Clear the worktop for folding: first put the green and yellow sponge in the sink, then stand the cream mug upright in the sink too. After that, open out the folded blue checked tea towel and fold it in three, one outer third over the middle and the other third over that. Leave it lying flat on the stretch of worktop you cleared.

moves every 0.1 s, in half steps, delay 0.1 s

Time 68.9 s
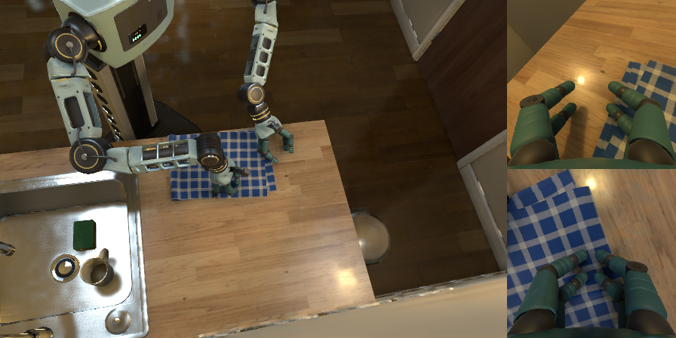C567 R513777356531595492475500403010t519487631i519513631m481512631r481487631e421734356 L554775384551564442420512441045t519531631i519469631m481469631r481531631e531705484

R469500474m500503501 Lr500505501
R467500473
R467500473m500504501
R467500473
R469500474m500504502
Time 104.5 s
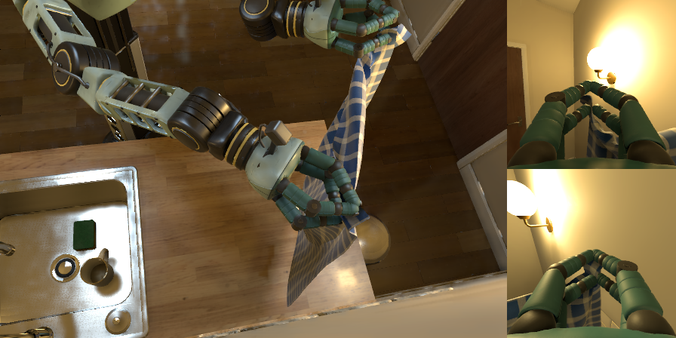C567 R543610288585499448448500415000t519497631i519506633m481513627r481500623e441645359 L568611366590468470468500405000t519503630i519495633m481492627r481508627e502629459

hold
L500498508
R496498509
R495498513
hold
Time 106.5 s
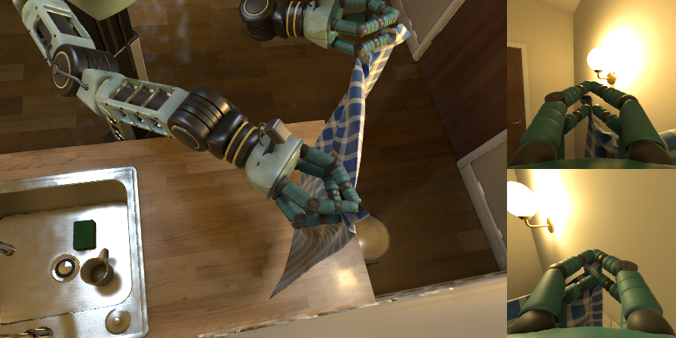C567 R543610289586498448448500414000t519497631i519506633m481513627r481500623e440646359 L568611366590467470468500405000t519503630i519495633m481492627r481508627e502629459

hold
hold
hold
hold
hold
hold
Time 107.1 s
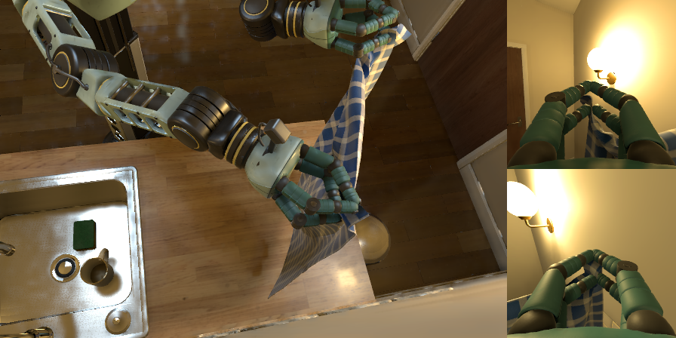C567 R543610289586498448448500414000t519497631i519506633m481513627r481500623e440646359 L568611366590467470468500405000t519503630i519495633m481492627r481508627e502629459

hold
hold
hold
hold
hold
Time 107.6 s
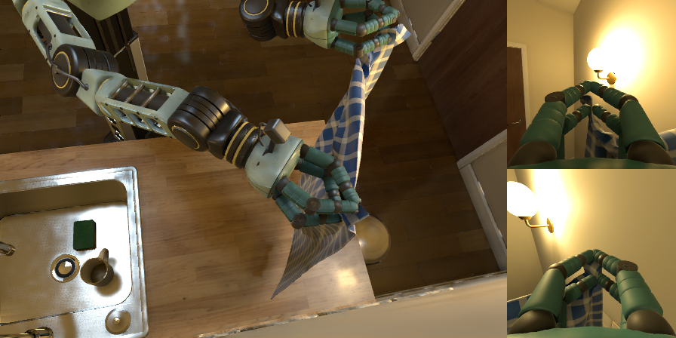C567 R543610289586498448448500414000t519497631i519506633m481513627r481500623e440646359 L568611366590467470468500405000t519503630i519495633m481492627r481508627e502629459

hold
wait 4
R496500507 L499500506
R496506509499496498500 L499504506501500504500
R494514507497490495500 L499512506503500511500
R492530506494482490500 L499524506507500520500
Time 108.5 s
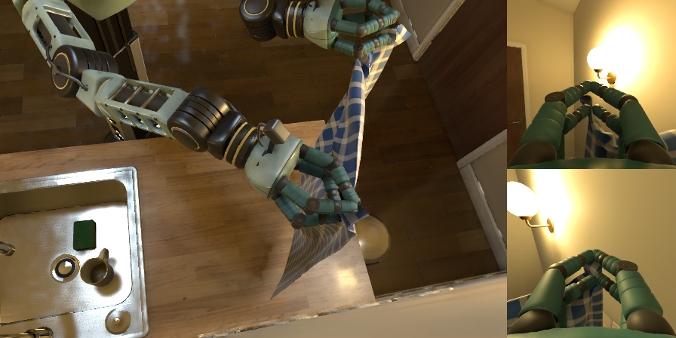C567 R543611289586497449449500414000t519497631i519506633m481513627r481500623e440647358 L568612366590469469468500405000t519503630i519495633m481492627r481508627e502629459

R488542505493474486500 L498534508509500529500
R477552509495474488500 L489542510512500536500
R466552512499476498500 L476548515513500540500
R450550520503482513500 L455548522515500541500
R437546530508488527500 L439546528515500541500
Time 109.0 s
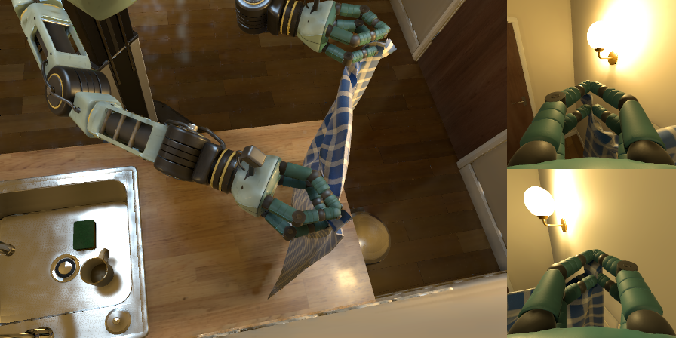C567 R540620289593492463463500407000t519497631i519506633m481513627r481500623e435656355 L566620367594492468468500405000t519503630i519495633m481492627r481508627e503627461

R427546536512494536500 L428546532513500538500
R421548536515498541500 L424548533513500538500
R421554534516498543500 L421552534514500536500
R420560532514498543500 L422558532512500536500
R422568530513498538500 L422566532510500533500
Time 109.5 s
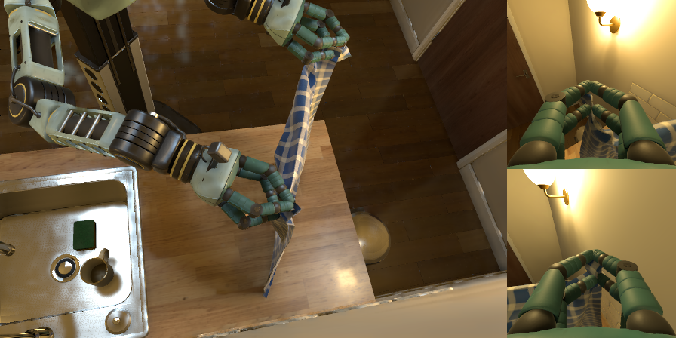C567 R524631295593518467467500406000t519497631i519506633m481513627r481500623e419661349 L551631372593520468467500406000t519503630i519495633m481493627r481508627e506621467

R418576531512498534500 L420574532509498529500
R418580533511500530500 L418580533510498527500
R413584534510500527500 L415584535510498525500
R413586534510500525500 L415586535510498525500
R415588535510498525500 L417586535508498525500
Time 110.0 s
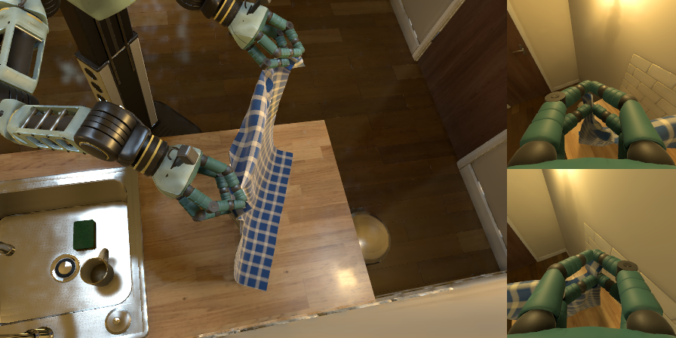C567 R508648301586540469466500406000t519497631i519506633m481513627r481500623e401663347 L534648378587540470467500406000t519503630i519495633m481493627r481508627e508620469

R418586533510498525500 L420588534508498525500
R418588533510498527500 L420588534508500527500
R420590532510498527500 L422592532510500527500
R420592532510500527500 L422592532510498527500
R422594530510500527500 L424594531510498527500
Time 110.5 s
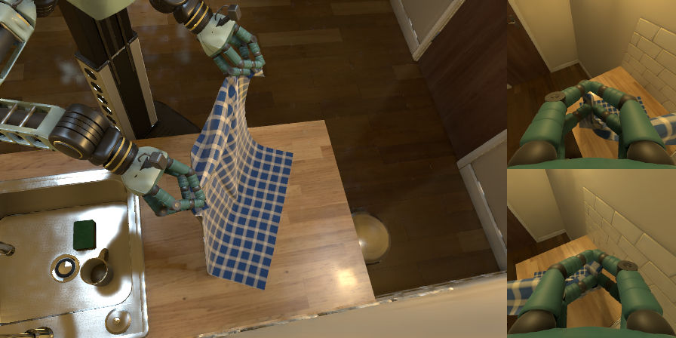C567 R490667307578556472467500406000t519497631i519506633m481513627r481500623e382661350 L517667384578556473467500406000t519503630i519495633m481493627r481508627e509624467

R424594531510500527500 L425594529510498527500
R424596531509500529500 L427596529510500527500
R427596529509500529500 L427596529510500527500
R427596529511500530500 L427596529510500527500
R427596529512498528500 L427596529510500527500
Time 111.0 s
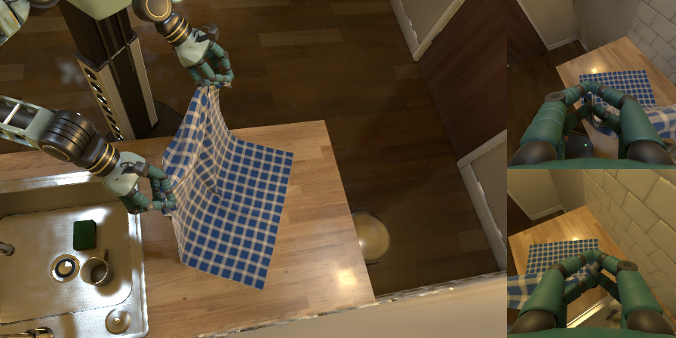C567 R475687312566571476467499406000t519497631i519506633m481513627r481501623e369653355 L501687390566572477468500405000t519503630i519495633m481493627r481508627e510632463

R427596529510498525500 L429596530508500527500
R427596529508500525500 L429596528508500525500
R427598527509500523500 L431596528507500522500
R429598528509500523500 L431598528507500522500
R431598528509500521500 L431598528507500520500
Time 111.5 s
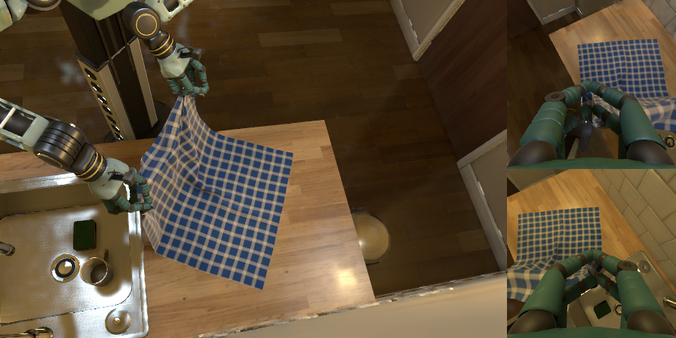C567 R459708318553583481467500406000t519497631i519506633m481513627r481501623e363646360 L486708395553583482468500405000t519503630i519495633m481493627r481508627e509642459

R431598528507500520500 L431600528507500520500
R434594527507500520500 L434596527507500520500
R438588524506500518500 L440588526505500520500
R452570521504500516500 L452568521504500516500
R465550516503500511500 L465548516503500511500
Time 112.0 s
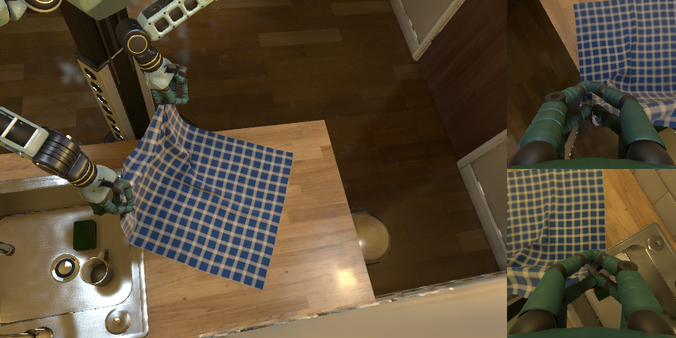C567 R446729322541590486467500405000t519497631i519506633m481513627r481501623e362644361 L473729400541590487468500405000t519503630i519495633m481493627r481508627e506654455

R481526512 L481528510
L492512506
hold
hold
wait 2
R500498502
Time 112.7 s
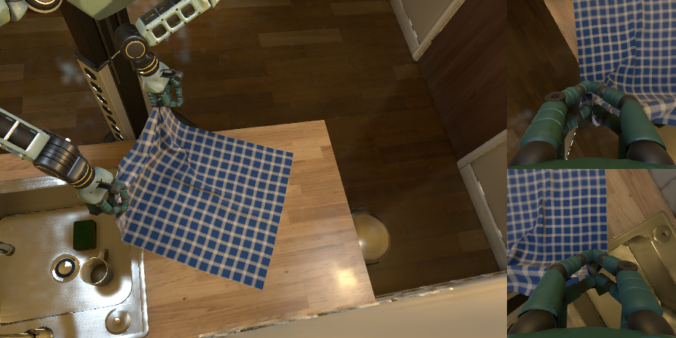C567 R442734324537592487467500405000t519497631i519506633m481513627r481501623e362644361 L469734401537592488468500405000t519503630i519495633m481493627r481508627e504658454

R502498500
R502498499
hold
hold
hold
R513504497499498498500 L504504499499500498500
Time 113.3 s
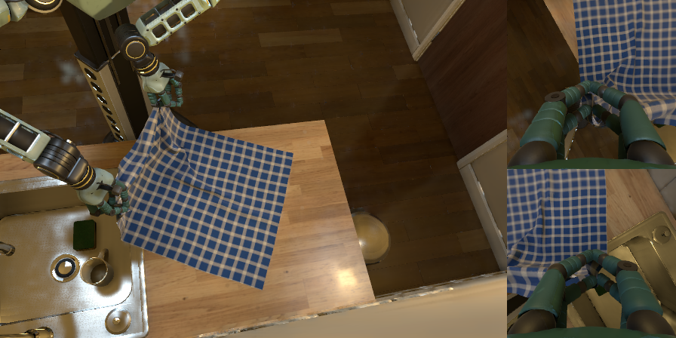C567 R443734323537592487467500405000t519497631i519506633m481513627r481501623e362645360 L469734401537592488468500405000t519503630i519495633m481493627r481508627e504658454

R530510489 L512512493499498496500e496516499
R555522479498496493500 L524524485498496493500e498532501
R576532469495494488500 L536534478497494489500e495548503
R587546466494498484500 L551548476493498486500e497554505
R588558468492502484500 L559558478494502484500e500558510
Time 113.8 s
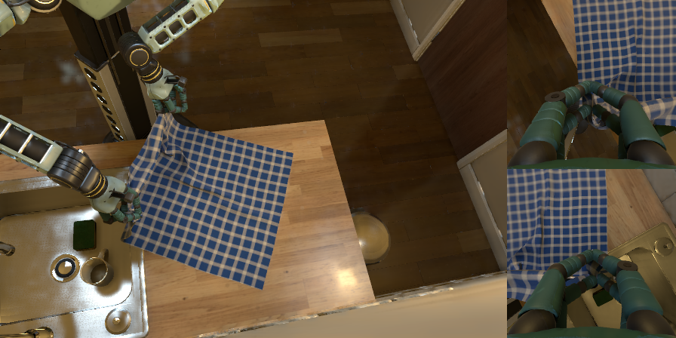C567 R452738319542590487470500405000t519497631i519506633m481513627r481501623e366652357 L474738398542590488470501405000t519503630i519495633m481493627r481508627e504662454

R583568473492510482500 L568570482492510482500e504558516
R580574479492514482500 L571576487492514482500e504550516
R572578483492516482500 L570580491492516482500e504548517
R565582485492514484500 L564582491492516484500e500554518
R557582487491514485500e559572504 L558582492491514485500e496556517
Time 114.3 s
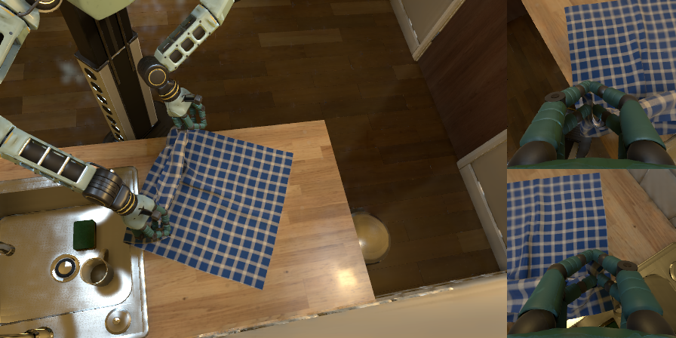C567 R469753313551584480463501407000t519497631i519506633m481513627r481501623e377671353 L488753393551584481464501407000t519503630i519495633m481493627r481508627e504673457

R550582490493512488500 L553582495493512488500
R546574491494510490500 L547576495
R541568492 L542568496497506495500
R532554496 L532554496497504497500
R523538498 L523538498
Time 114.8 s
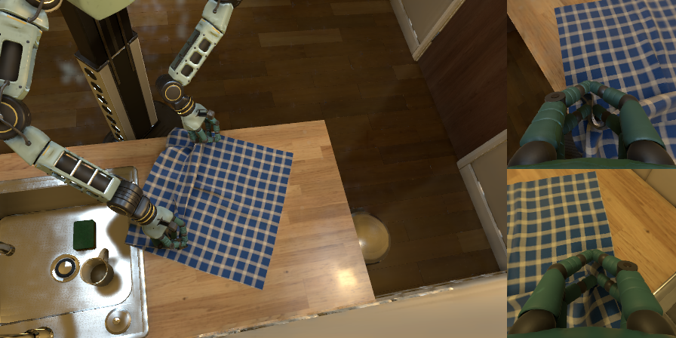C567 R480769310555579474457501410000t519497631i519506633m481513627r481501623e389685355 L499769391556579475458501409000t519503630i519495633m481493627r481508627e502683460

R513520499 L515522499
L506508501
R501500502498500500500
hold
hold
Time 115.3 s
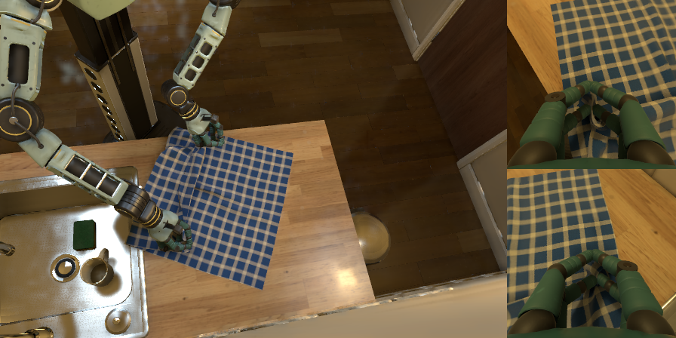C567 R482773309555579474457500410000t519497631i519506633m481513627r481501623e394689356 L501773391556579474457500410000t519503630i519495633m481493627r481508627e501685460

R499498504
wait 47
Rt500530478i500455460
Rt500524483i500461468m500479489r500514491 Lt500479486i500537470m500525484r500475484
Rt500503495i500485488m500493498r500497502 Lt500498496i500514489m500507496r500493496
Rt500482500i500512497m500509503r500478508 Lt500518501i500487498m500487503r500513503
Rt500480500i500520498m500513503r500473508 Lt500521501i500479499m500481504r500518504
Rt500481501m500514503r500474506 Lt500518502m500479504r500520504
Ri500513501m500508502r500487502 Lm500488502r500511502
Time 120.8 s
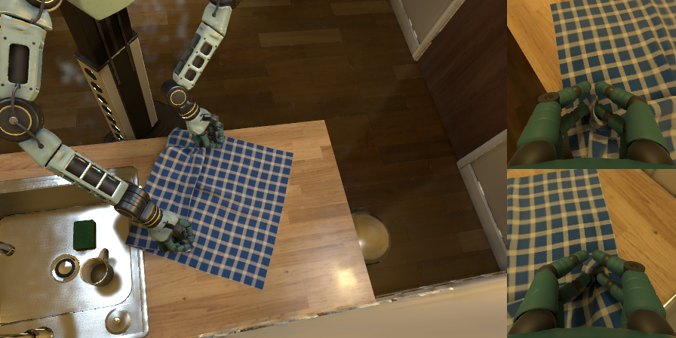C567 R482773309555579474457500410013t519484631i519513630m481518629r481486629e394689356 L501773391556579474457500410013t519517630i519487630m481485629r481516629e501685460

Rr500496500 Lm500496500
Lr500500501
Rr500501500 Lm500501500r500499500
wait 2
R499484504 L499480504t500509500i500492500m500492500r500508500
R499468504 L499460504t500512500i500488500m500488500r500512500
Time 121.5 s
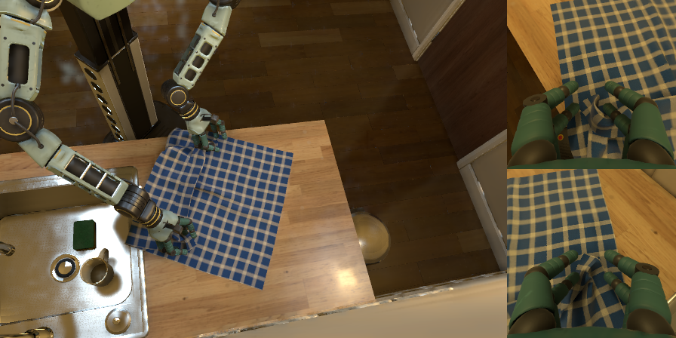C567 R482773309555579474457500410035t519474631i519525631m481526631r481474631e394689356 L501773391556579474457500410036t519526631i519474631m481474631r481526631e501685460

R499446504 L501430502
R501434504 L501412502r500507500
R499434504 L501412502
R499446504 L500426502
R499466504 L500454502
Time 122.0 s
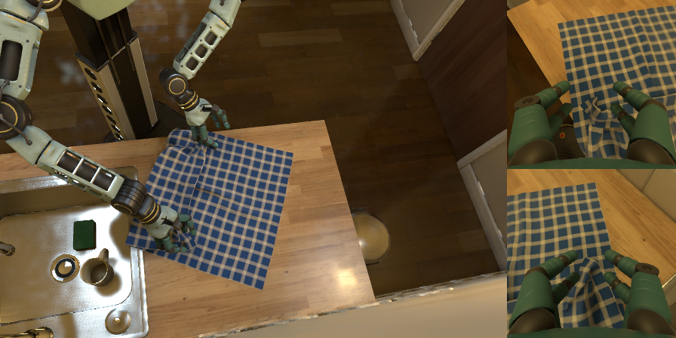C567 R482762309555579473457500410035t519474631i519525631m481526631r481474631e390684354 L501758391555579473457499410058t519538631i519463631m481463631r481537631e507678461

L500476502
hold
R499496504
hold
hold
R500502500496506501500t500493500i500508500m500507500r500493500 L504508509506504501500
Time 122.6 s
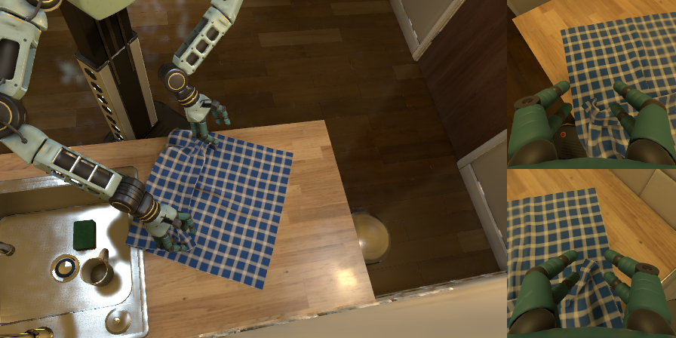C567 R482759309555579474457500410035t519474631i519525631m481526631r481474631e389682354 L501754390556579474457500410059t519538631i519463631m481462631r481538631e509674461

R502508492491514504500 L510518517513508505500
R504516484486522507500 L520532528522512510500
R505522479482530508500i500503500 L528542536528516513500
R506526477477534509500m500501500 L532548539532518514500
R506528477477534509500 L530550536532520514500
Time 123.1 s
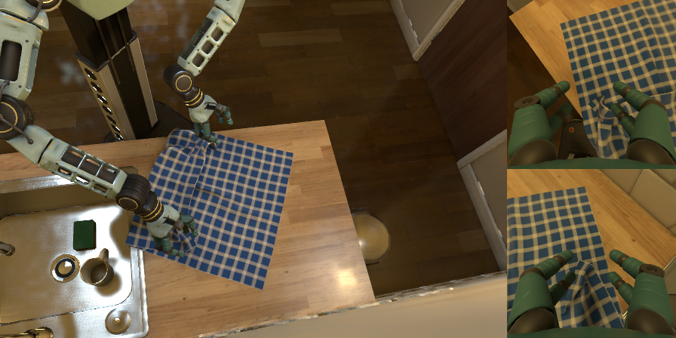C567 R482762306550579463448493415049t519467631i519533631m481533631r481468631e391685355 L504759394551583479452507413059t519538631i519462631m481462631r481538631e511675463

R502534482482528508500 L520554528526516513500
R501542488486518505500 L510554517517510508500
R499544496491510502500 L502550509
R498538500 L498538501
R497522503 L498522501
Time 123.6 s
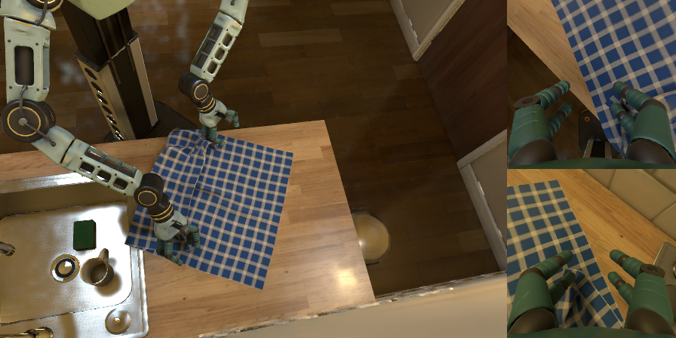C567 R483770302538575447435481427050t519467631i519533631m481533631r481467631e398694359 L508770399543590489443517420059t519538631i519462631m481462631r481538631e510680464

L498510501500500500500
hold
hold
hold
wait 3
L500498502
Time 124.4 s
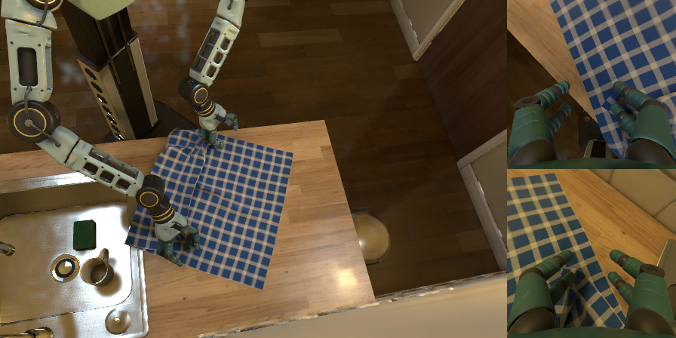C567 R483773302538575446434481427050t519467631i519533631m481533631r481467631e400695360 L508773398543590489442518420059t519538631i519462631m481462631r481538631e509682464

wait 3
R500502502 L500502502
R500506502 L500506502
R501508504 L499510504
R501506504 L499508504
R499504504
L499502504
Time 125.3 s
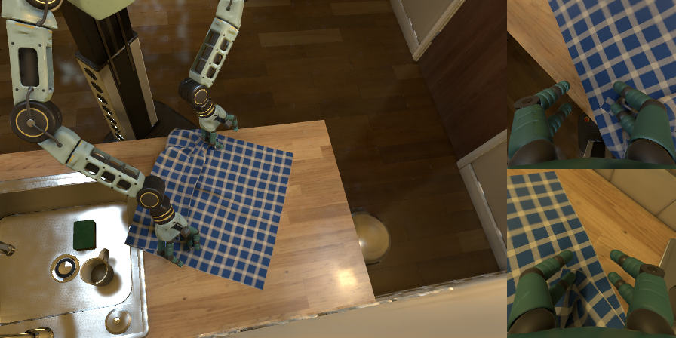C567 R483774302538575446434481427050t519467631i519533631m481533631r481467631e401696360 L508775398543590489442518420059t519538631i519462631m481462631r481538631e508682464

R497500503
R499500504 L501502504
R499500498 L505502505
R499500487 L512502509
R501500480 L517500513
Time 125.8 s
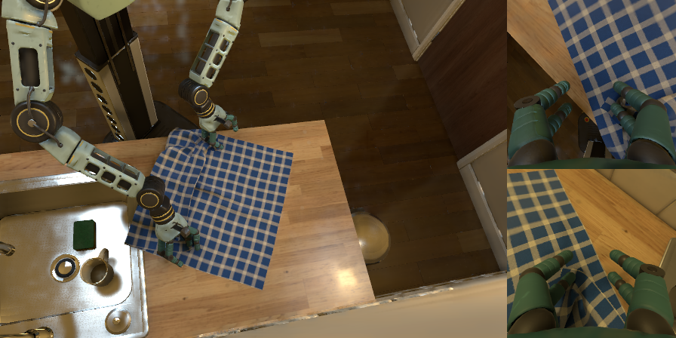C567 R483775302538575446434481427050t519467631i519533631m481533631r481467631e401696360 L508775398543590489442518420059t519538631i519462631m481462631r481538631e508683464

R502500476 L523500514
R502500474 L525502515
R500500473 L525502515
R499500471 L523502516
R499500471r500500501 L525502516
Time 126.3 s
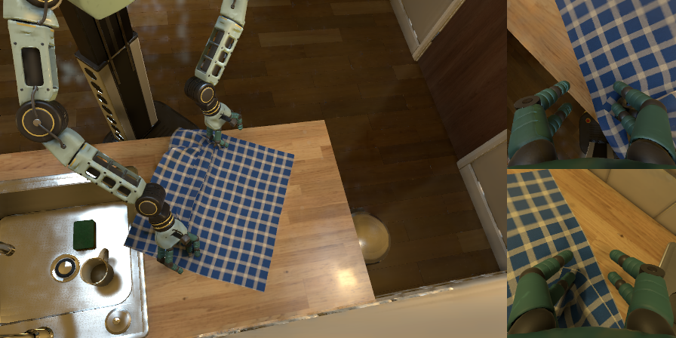C567 R483775296538575446434481427050t519467631i519533631m481533631r481467631e404696360 L512775400542590489442517420059t519538631i519462631m481462631r481540631e510682466

R501500471 L527500517r500497500
R501500471r500501501 L527502515
R501500471 L527502515r500496500
R499500469 L525502515r500496500
R500500475r500502500 L521502514r500495500
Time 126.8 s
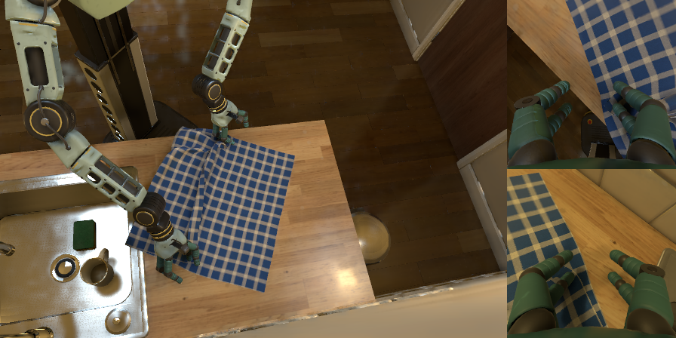C567 R483775290538575446434481427050t519467631i519533631m481533631r481465631e409695360 L517775403542590489442517420059t519538631i519462631m481462631r481540631e514681468

Rr500503500
Rr500504500 Lr500494500
Rr500505500 Lr500493500
Rr500506500
Lr500493500
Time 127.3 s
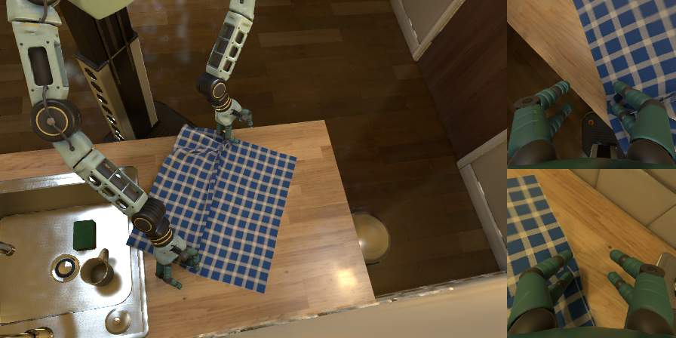C567 R483775287538575446434481427050t519467631i519533631m481533631r481465631e412694360 L519775404542590489442517420059t519538631i519462631m481462631r481540631e515681470

Rt500499500i500501500m500501500 Lt500499500i500501500m500501500
R500490500 L501492502t500496500i500503500m500504500
R500476500 L501476502t500491499i500514499m500514499r500486499
R506448501500500500500 L504448499499498498500t500498500i500503500m500503500r500496500
R513416505502498499500r500499500 L511418497495496497500t500489498i500517497m500517497r500484497
R528392511505494495500r500497500 L521394489489490493500t500503500i500496500m500496500r500503500
R544380513508492492500 L534382480484486490500r500505501
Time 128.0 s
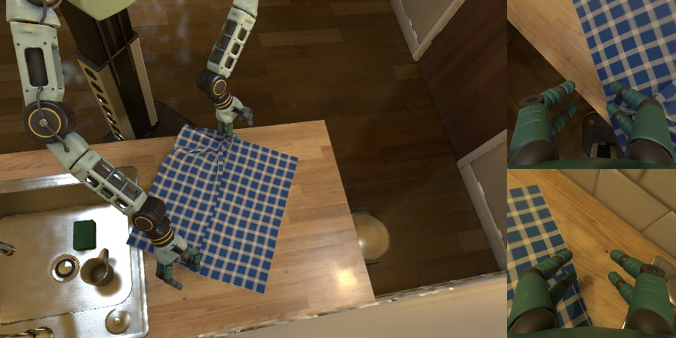C567 R484768286538575446434481427051t519466631i519534631m481534631r481469631e408692357 L520769404543589488443517419043t519531631i519471631m481471630r481529630e518676470

R561378513513488491500 L544378472479480486500t500506501i500491501m500491501
R571378513515486489500 L552378465475478485500
R579378515515486489500 L555380460473478485500
R579380515513486489500 L560380459473478483500
R582384516509488488500 L562384458475480484500
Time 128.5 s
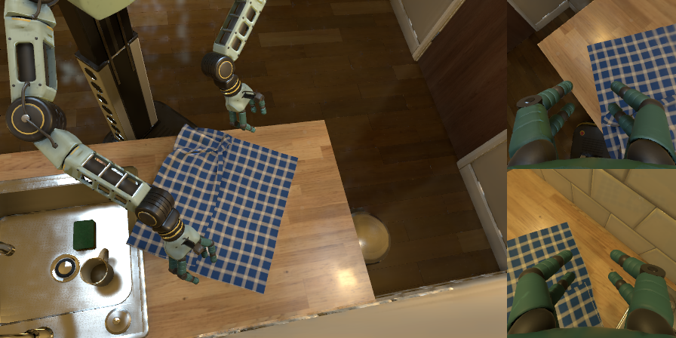C567 R496744288546577456439491421051t519466631i519534631m481534631r481467631e407683353 L529744398552583482455509411051t519534631i519466631m481467631r481534631e524664473

R588388518504492484500 L565388452480486483500
R594396519498494485500 L571396448485490484500
R601402523494498484500 L576402443489496485500
R603406524490498483500 L579408441493498486500
R605406524488500483500 L581408440494500484500
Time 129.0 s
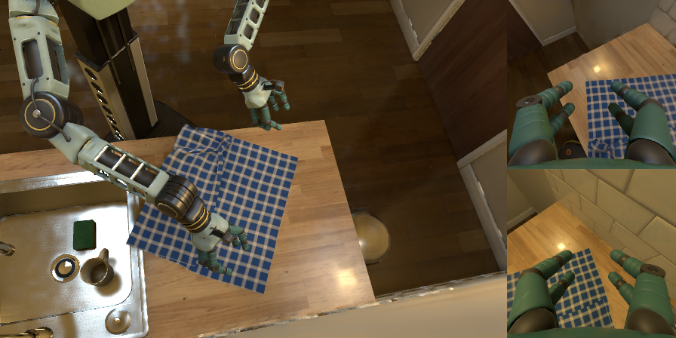C567 R516721292556573461444499417051t519466631i519534631m481534631r481467631e418678352 L544721387563574477465501406052t519534631i519466631m481466631r481534631e523656471

R603410524488500483500 L578412443494500484500
R598414522489500485500 L574414444494502484500
R582426520491500487500 L561426455495502488500
R562442517492500490500 L546444466496502491500
R538464514 L528464480
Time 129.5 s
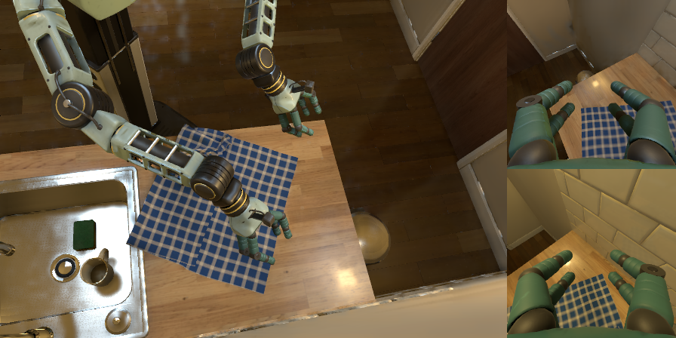C567 R537703295564563456444500417051t519466631i519534631m481534631r481466631e434671357 L560703374570567475465501406052t519534631i519466631m481466631r481534631e517652464

R517480508 L512482493497500495500
hold
L499498504
hold
hold
